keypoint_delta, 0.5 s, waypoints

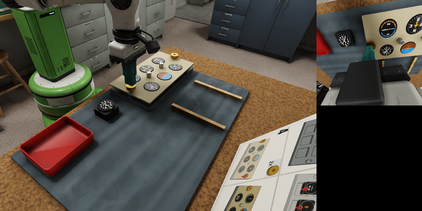R -69 330 485, 0 100 -1, 52 0 85, 0. Camera 421, 2 66 75, 100 -4 0

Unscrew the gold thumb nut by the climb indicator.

R500512500
